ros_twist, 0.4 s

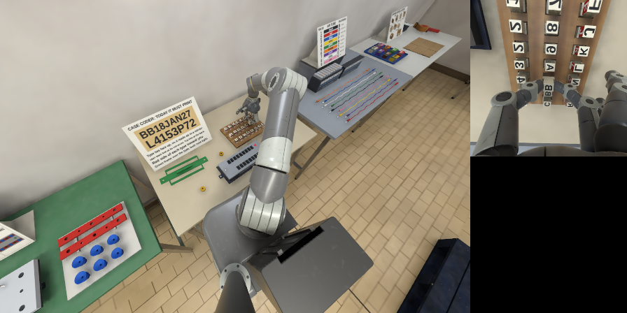R 638 -367 74, 1 0 -100, 99 13 1, 15, tips 0 -20 176, 30 109 168, 0 18 178, -30 109 168. Base. Camera 0 122 872, 46 -26 -85, -50 -87 0

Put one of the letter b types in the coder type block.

twist: {linear: {x: -0.130, y: 0.075, z: 0.093}, angular: {x: 0.00, y: 0.00, z: 0.00}}
gripper: {position: 0.000}
thumb: {thumb_x: 0.000, thumb_y: 0.000, thumb_z: 0.000}
index: {index_x: 0.000, index_y: -0.023, index_z: 0.014}
middle: {middle_x: 0.000, middle_y: 0.000, middle_z: 0.000}
ring: {ring_x: 0.000, ring_y: -0.023, ring_z: 0.014}
cmd_vel: {linear: {x: 0.000, y: 0.000}, angular: {z: 0.000}}
